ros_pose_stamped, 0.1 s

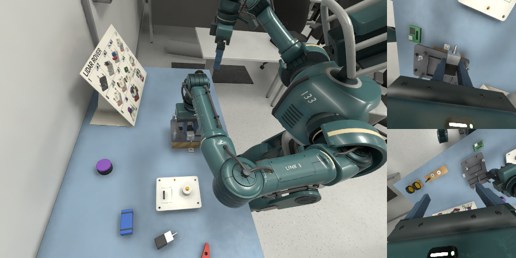R 402 -110 333, 0 0 -100, 0 100 0, 110. L 453 90 134, 0 1 -100, 94 33 0, 27. Base. Camera 436 550 675, 0 -66 -75, -98 -14 12
right_pose: {position: {x: 0.4020, y: -0.1102, z: 0.3335}, orientation: {x: 0.001, y: 1.000, z: 0.000, w: 0.000}}
right_gripper: {position: 0.1100}
left_pose: {position: {x: 0.4529, y: 0.0895, z: 0.1342}, orientation: {x: -0.577, y: -0.817, z: -0.001, w: 0.003}}
left_gripper: {position: 0.0271}
base: {forward: 0.0000, left: 0.0000, turn_left: 0.000}

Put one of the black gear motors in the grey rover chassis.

right_pose: {position: {x: 0.4019, y: -0.1104, z: 0.3331}, orientation: {x: 0.001, y: 1.000, z: 0.000, w: 0.000}}
left_pose: {position: {x: 0.4713, y: 0.0669, z: 0.1322}, orientation: {x: -0.601, y: -0.799, z: -0.003, w: -0.001}}
left_gripper: {position: 0.0000}
base: {forward: 0.0001, left: 0.0000, turn_left: 0.000}
